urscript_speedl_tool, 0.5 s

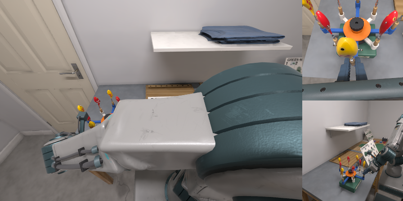R -233 444 237, -11 78 61, 98 0 17, 10. Base. Camera 616, 0 69 72, 100 0 0

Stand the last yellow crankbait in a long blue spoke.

speedl(in_tool([0.002, 0.011, 0.017, 0.00, 0.00, 0.00]), a=5)
rq_move(240)
set_base([0.000, 0.000, 0.000])
